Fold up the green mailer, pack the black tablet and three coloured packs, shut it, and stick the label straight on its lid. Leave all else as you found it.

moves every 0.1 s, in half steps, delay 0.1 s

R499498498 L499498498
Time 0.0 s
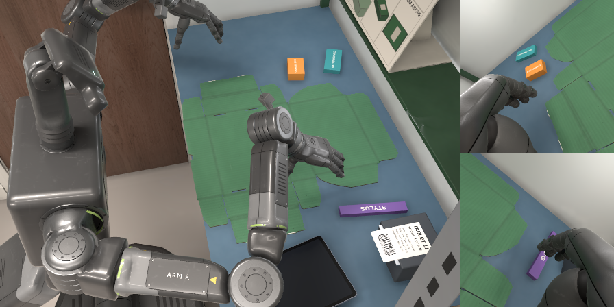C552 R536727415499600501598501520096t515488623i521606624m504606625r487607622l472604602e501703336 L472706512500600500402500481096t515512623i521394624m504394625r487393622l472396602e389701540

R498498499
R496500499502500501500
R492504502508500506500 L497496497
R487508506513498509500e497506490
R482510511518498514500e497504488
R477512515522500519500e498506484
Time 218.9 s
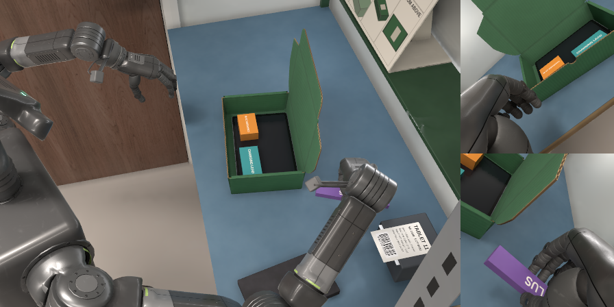C552 R553730401501600506514494599020t516527624i521562625m504561625r487559622l473559609e507714323 L444721477514599501401514493063t515492624i521414626m504414625r487414622l473414610e338697489

R393494459500536500500
R393498459500536500500
R391498459501536502500
R391500459501536502500
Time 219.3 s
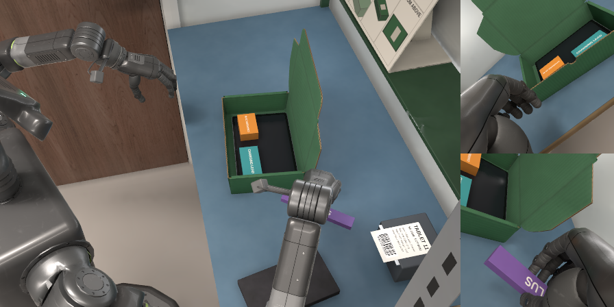C552 R532729393503600506538493592020t516526624i521562625m504561625r488559622l473559609e502721306 L444720477514599501401514493063t515492624i521414626m504414625r487414622l473414610e338697489

R391498459501536502500
R393498467501536502500
R394498484501536502500t498521493
R417500517499536502500
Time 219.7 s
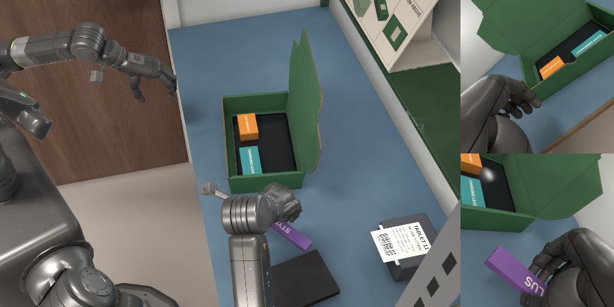C552 R510729385504600507560492579020t516526624i521562625m504561625r488559622l473559609e498724297 L444720477514599501401514493063t515492624i521414626m504414625r487414622l473414610e338697489

R464498564499536502500e521510614
R503498601498536501500e529490637
R522498616498536501500e520484642
R525500613500536500500e506486633
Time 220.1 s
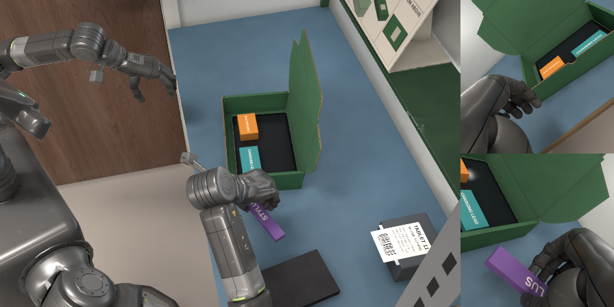C552 R504729399505600505579493561020t516526624i521562625m504561625r488559622l473559609e501726316 L443721477514599501401514493063t515492624i521414626m504414625r487414622l473414610e338697489

R526500611500536500500
R528500609499536498500
R527500607499536498500
R525498607502536499500e486450606
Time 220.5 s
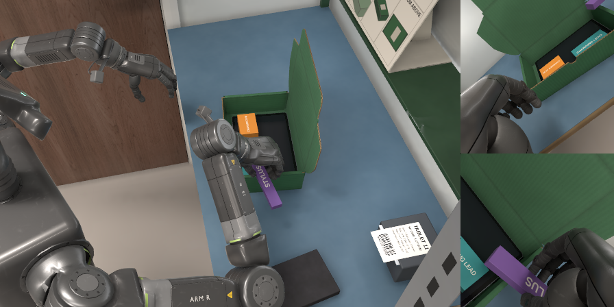C552 R509730422505600503592494539020t515526624i521562625m504561625r488559622l473559609e500723342 L444721477514599501401514493063t515492624i521414626m504414625r487414622l473414610e338697489

R525496607502536499500e490424600
R530494608501536498500e485410597
R530496608502534499500e465418605
R527502607502528499500e450422603
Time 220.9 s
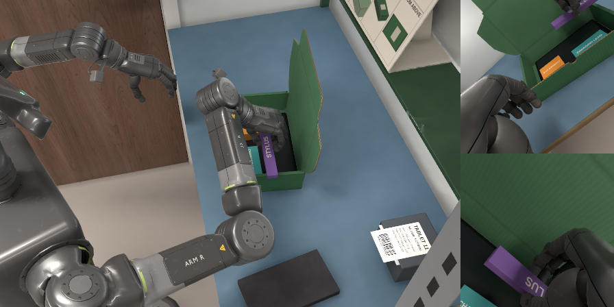C552 R514730445507600501599493515020t515526624i521562625m504561626r488559622l473559609e497710363 L444721477514599501401514493063t515492624i521414626m504414625r487414622l473414610e338697489

R524514601e443426593
R521534583e445442573
R514568550e460476544
R507582519502500499500e479502520
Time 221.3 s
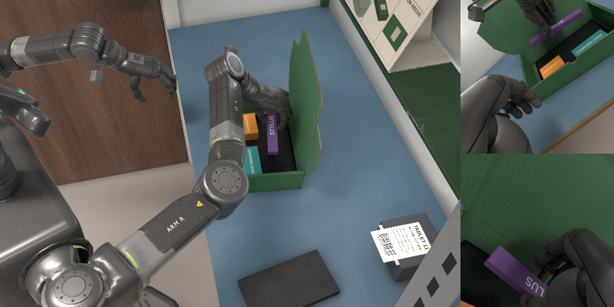C552 R519735464507600500600493506020t515526624i521562625m504561626r488559622l473559609e486695382 L443721477514599501401514493063t515492624i521414626m504414625r487414622l473414610e338697489

R502554501
R501518498
hold
hold
